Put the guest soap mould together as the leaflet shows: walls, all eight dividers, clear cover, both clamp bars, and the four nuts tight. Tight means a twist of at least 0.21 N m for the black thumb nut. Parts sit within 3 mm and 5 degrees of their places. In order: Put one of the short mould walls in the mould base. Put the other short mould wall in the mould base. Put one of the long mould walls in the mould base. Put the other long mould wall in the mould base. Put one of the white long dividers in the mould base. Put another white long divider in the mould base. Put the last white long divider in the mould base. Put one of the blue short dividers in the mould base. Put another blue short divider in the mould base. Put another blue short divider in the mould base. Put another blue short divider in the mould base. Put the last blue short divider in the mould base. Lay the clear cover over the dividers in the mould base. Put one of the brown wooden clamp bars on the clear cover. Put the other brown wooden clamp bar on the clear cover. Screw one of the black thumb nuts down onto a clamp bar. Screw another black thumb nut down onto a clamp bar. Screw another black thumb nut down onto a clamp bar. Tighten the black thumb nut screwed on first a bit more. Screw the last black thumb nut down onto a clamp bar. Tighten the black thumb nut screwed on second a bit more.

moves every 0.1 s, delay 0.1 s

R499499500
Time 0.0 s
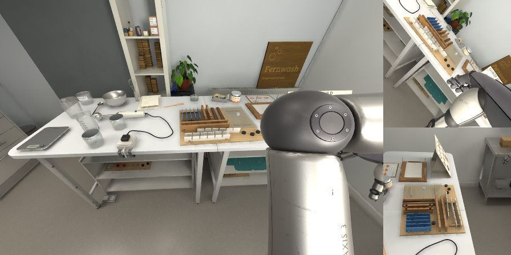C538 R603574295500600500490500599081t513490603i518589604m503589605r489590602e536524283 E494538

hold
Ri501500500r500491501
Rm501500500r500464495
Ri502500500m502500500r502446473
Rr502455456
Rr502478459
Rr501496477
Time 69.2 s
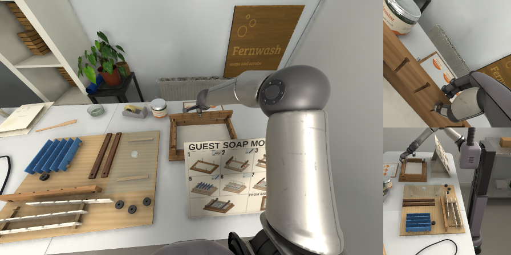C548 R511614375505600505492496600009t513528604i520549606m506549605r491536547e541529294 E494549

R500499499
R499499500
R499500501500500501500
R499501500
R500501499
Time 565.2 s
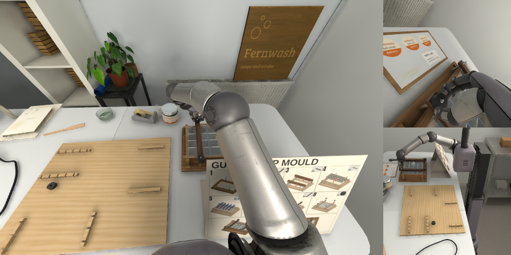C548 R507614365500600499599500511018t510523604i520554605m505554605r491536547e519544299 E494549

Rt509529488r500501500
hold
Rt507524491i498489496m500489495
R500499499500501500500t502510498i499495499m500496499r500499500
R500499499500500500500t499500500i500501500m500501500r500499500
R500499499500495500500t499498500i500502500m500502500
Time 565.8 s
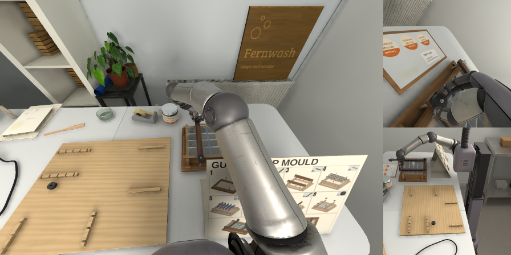C548 R508614365500600499600500509020t510522604i521555605m505554605r491536547e519545300 E494549

R499500499500487500500t500497500i500503500m500503500
R499500499500477500500t500497500i500504500m500504500
R500500499500467500500t501493500i500507500m500508500r500499503
R500499499500456500500t502495500r500499504
R500498498500448500500i499504500r500499504e525466484
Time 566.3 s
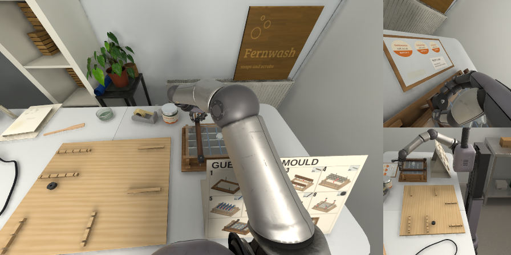C548 R508614365501600499593499537032t510517604i521561605m505561605r491535548e521540298 E494549

R499498498500442500500t502499500r501499505
R499499498500440500500t501500500r501499504
R499500498500440501500m501500500r500500504e542482491
R499500498499440501500r500500502
R499500499499441501500
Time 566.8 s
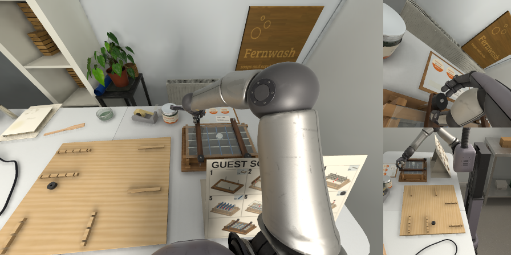C548 R507614365501600500533500594036t512515604i520563605m505564605r492534555e535528292 E494549

R499499499500442500500
R500500499501449501500
R501499500501459501500
R501500501500474501500
R500500500500487500500
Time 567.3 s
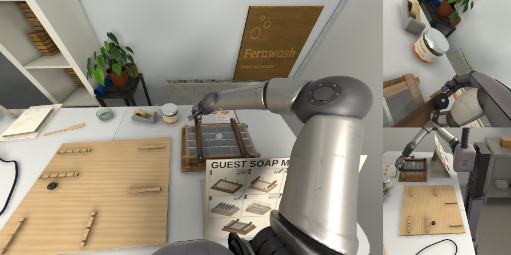C548 R507614364500600500459500591036t512515604i520563605m506564605r492534555e559533294 E494549

hold
hold
hold
hold
Rt501503500i500498500m500498500
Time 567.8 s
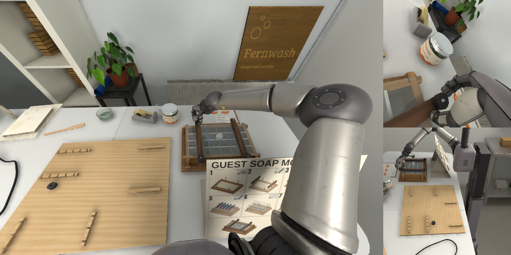C548 R507614365500600500453500588036t512515604i520563605m506564605r492534555e564537294 E494549

Rt501505500i500495500m500495500
hold
Rt500504500i500495500m500495500
Rt500504500i500495500m500495500
R499500499t500504500i501500500m500495500
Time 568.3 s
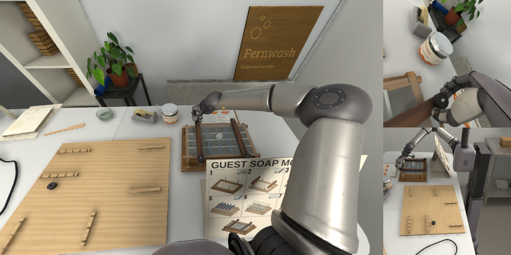C548 R507615365500600500453500588027t513520604i520558605m506559605r492534555e564537294 E494549

R499500499t500504500i500501500m499500500
Rt500499500i500499500m500499500
Rt501509498i499493499m500494498r500500499
Rt502520493i498487496m500488495r500500498
Rt503529487i498483494m499484493
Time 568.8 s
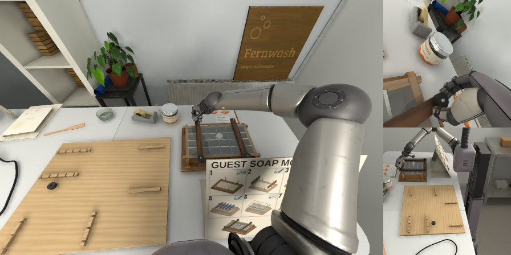C548 R507615365500600500453500588022t513523604i520557606m506557605r492534555e564537294 E494549

Rt502523491i498487496m499488495r500500497
Rt501519493i499489497m499491497
Rr500500498
Rr500500498
R499499499500503500500
R499499499500508500500t502519494r500500498
